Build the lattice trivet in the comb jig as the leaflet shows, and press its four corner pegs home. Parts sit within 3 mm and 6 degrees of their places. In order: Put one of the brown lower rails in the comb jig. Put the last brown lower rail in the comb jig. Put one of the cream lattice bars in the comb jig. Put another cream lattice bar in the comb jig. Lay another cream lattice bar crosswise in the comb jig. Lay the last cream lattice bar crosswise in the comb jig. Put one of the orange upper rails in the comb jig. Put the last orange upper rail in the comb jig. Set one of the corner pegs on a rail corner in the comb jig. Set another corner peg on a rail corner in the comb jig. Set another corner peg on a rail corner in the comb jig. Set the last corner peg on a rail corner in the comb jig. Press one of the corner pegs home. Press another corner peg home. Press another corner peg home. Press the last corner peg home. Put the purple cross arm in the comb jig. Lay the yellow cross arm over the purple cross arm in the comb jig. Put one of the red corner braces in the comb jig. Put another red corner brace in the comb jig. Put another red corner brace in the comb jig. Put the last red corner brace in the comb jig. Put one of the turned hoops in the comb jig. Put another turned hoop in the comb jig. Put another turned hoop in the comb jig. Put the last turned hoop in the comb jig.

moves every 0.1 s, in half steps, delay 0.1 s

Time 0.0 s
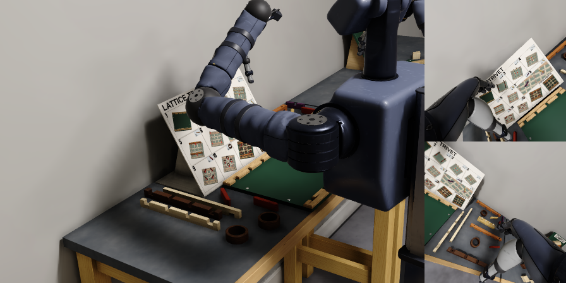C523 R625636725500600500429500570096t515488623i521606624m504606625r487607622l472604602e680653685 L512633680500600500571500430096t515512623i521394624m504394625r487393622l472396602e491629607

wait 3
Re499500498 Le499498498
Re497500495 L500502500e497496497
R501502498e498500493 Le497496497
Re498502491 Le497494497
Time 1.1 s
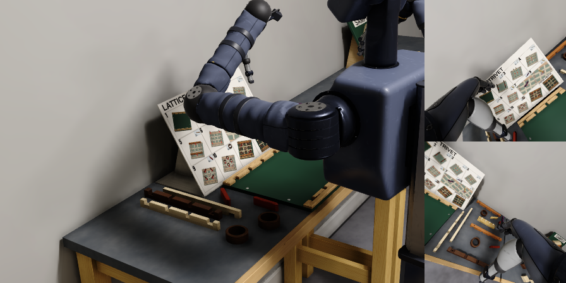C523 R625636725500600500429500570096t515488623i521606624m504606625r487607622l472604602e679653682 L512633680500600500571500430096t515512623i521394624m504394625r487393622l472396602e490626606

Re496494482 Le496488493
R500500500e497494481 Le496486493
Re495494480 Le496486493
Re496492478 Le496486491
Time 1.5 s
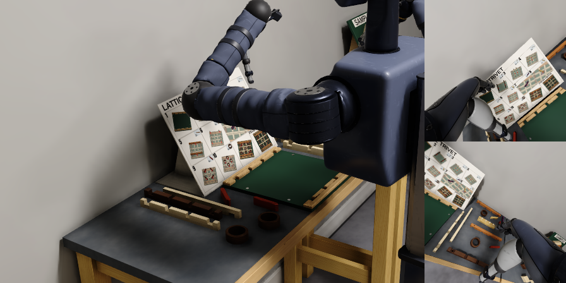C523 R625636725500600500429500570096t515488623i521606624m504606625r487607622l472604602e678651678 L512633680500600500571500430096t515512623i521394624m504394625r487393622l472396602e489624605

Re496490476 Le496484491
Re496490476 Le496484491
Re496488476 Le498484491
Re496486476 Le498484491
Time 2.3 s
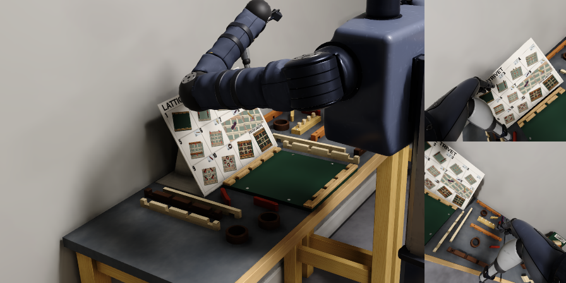C523 R625636725500600500429500570096t515488623i521606624m504606625r487607622l472604602e676646668 L512633680500600500571500430096t515512623i521394624m504394625r487393622l472396602e488616601

R500498500e498484479 Le500484492
Re498486483 L501498498e500486494
Re498490485 Le500490494
hold
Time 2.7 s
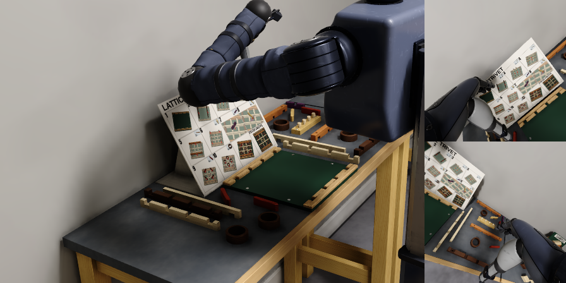C523 R625636725500600500429500570096t515488623i521606624m504606625r487607622l472604602e676643663 L512633680500600500571500430096t515512623i521394624m504394625r487393622l472396602e488613599

Re500494492 Le501494498
hold
hold
R499498498
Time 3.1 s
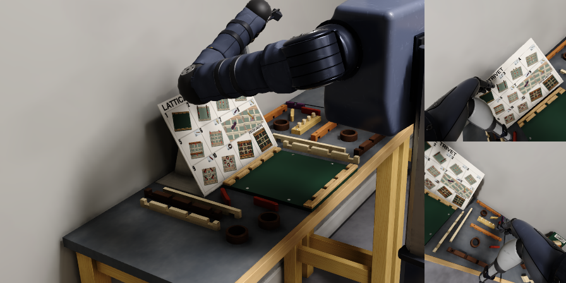C523 R625636725500600500429500570096t515488623i521606624m504606625r487607622l472604602e676641661 L512633680500600500571500430096t515512623i521394624m504394625r487393622l472396602e488612598

hold
R500498500
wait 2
Rr500499500
Ri501500500m501500500r500482501l500495503
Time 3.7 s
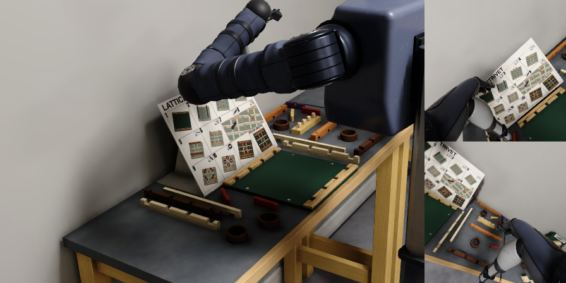C523 R625636725500600500429500570096t515488623i521606624m504606625r487607622l472604602e676641661 L512633680500600500571500430096t515512623i521394624m504394625r487393622l472396602e488612598

Ri502500500r501452490l503467506
Rm502500500r502437461l507440489
Ri502500500r502455449l507442460
Rr502481459l502469454
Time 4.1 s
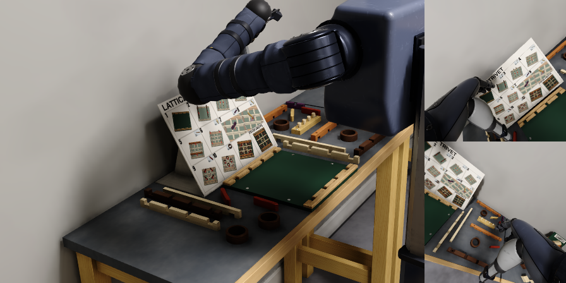C523 R625636725500600500429500570096t515488623i523605624m505606625r489548599l477556602e676641661 L512633680500600500571500430096t515512623i521394624m504394625r487393622l472396602e488612598

Rr501497482l501494468
Rr500499496l501501491
Rr500500495l501500496
Lr500501500
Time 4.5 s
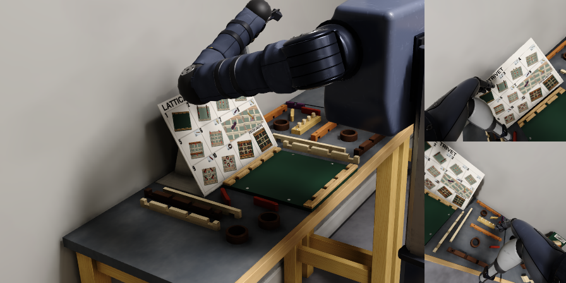C523 R625636725500600500429500570096t515488623i524605624m506606625r490539570l478539562e676641661 L512633680500600500571500430096t515512623i521394624m504394625r487393622l472396602e488612598

Rr500500498 Li501500500m501500500r500518501l500505503
Rr500500499 Li502500500r501547490l503533506
Lm502500500r502563461l507560489
Li502500500r502546449l507558460
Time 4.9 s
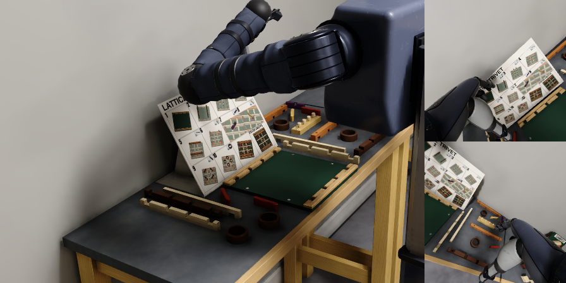C523 R625636725500600500429500570096t515488623i524605624m506606625r490540567l479539560e676641661 L512633680500600500571500430096t515512623i522395624m505394625r488427618l474416609e488612598

Lr501519456l502531454
Lr501503480l501507471
Lr501500494l500499489
Rt500503501i500494501m500497500 Lt500497501i500506501m500503500r501500498l501500495
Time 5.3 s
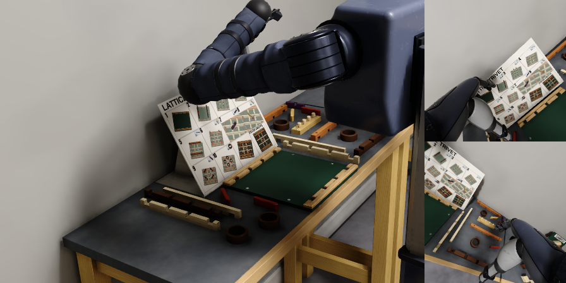C523 R625636725500600500429500570096t515488623i524605624m506606625r490540566l479539560e676641661 L512633680500600500571500430096t515512623i524395624m506394625r490460568l478461564e488612598

R500504500t500511501i500485501m500488500 L495504495500504500500t500489501i500515501m500512500r500500498e492496492
R501512502t500512501i500486501m500488500 L491510489500510500500t500489501i500514501m500512500e481494478
R503522505t500513500i500489500m500488500 L483520479500518500500t500487500i500511500m500512500e471504461
R503532505500498500500t500511500i500489500m500488500 L475528468500526500500t500489500i500511500m500512500e465516445
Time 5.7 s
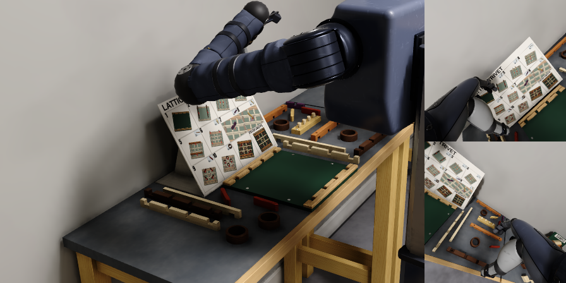C523 R625638725500600500429500570079t515499624i524591626m506595625r490540566l479539560e675641660 L511634678500600500567500426080t515502624i524409626m506405625r490460566l479461559e486611596

R503536505t500513500i500489500m500488500 L473532464500530500500t500487500i500511500m500512500e463520436
R504538507500498500500t500514500i500489500m500488500 L473534462501532498500t500486500i500511500m500512500e466518433
R508540510i500495500m500494500 L473536462501532498500i500505500m500506500
R508540508500498500500t500503500i500497500m500495500 L471534463500532500500t500497500i500503500m500505500
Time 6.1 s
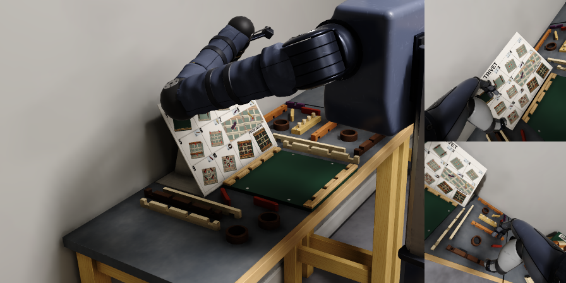C523 R626646727500600500428500569050t515514624i524578626m506581625r490540566l479539560e675644657 L505642670500600500548500412051t515486624i524422626m506419625r490460566l479461559e478615583

R506540508t500498500m500499500 L471534461500532500500t500498500m500504500
R506540508502498501500t500504499i500496499m500496499r500501499l500500499 L473536462500532500500t500496499i500504499m500503499
R504540507t500501500i500499500m500498500r500501500l500501500 L473536462500532500500t500499500i500501500m500502500
R504540507500498500500t500505500i500497500m500497500r500500499 L471534461501532498500t500496500i500503500m500503500
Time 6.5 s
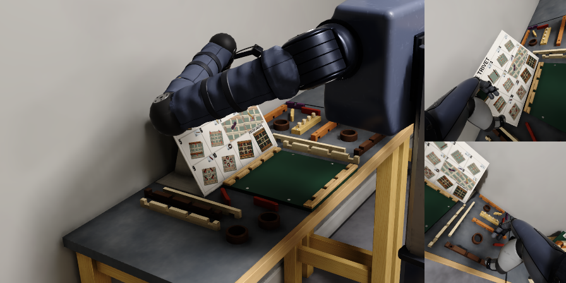C523 R628656729500600500427500568044t515517624i524575625m506577625r490540566l479539559e674647653 L499650662499600500525500403043t515482624i524425625m506424625r490460566l479461559e473617567

R506542510t500500501i500501500m500500501r500500501l500500501 L471534463501530498500t500501500i500499500m500500501
R506542510501498498500i500501500 L471534463500530500500i500499500
R506540510t500499500 L471534463500532500500m500499500
R506540508500498500500 L471536463500532500500
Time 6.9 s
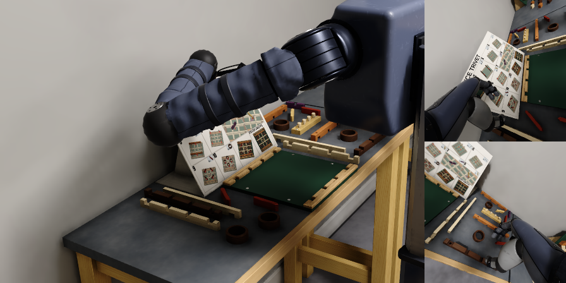C523 R629665731500600500426500567043t515518625i524576625m506576626r490540567l478539560e673649650 L492658653500600500501500400043t515482624i524424625m506424626r490460566l479461559e471618554

R506540508 L471534463500532500500
R506540510502498501500r500500499 L471534463500532500500
R506540510502496501500 L473536464500532500500
R504540507 L473536464500532500500
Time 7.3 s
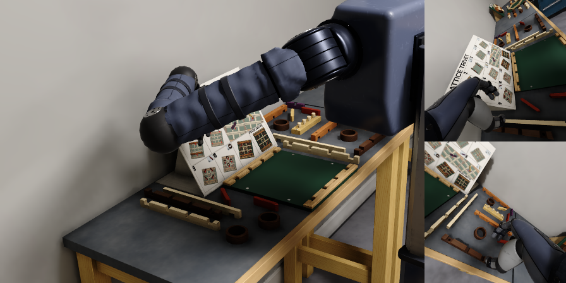C523 R630674733500600500425500566043t515518624i524576625m506577626r490540566l478539560e672650648 L486665645500600500476500403044t515483624i524424625m506424625r490460566l479461559e470617544

R504538507 L471536463500532500500
R506538510500498500500 L471536463500532500500
R506538508 L473534464500532500500
R504536507 L476532467500530500500
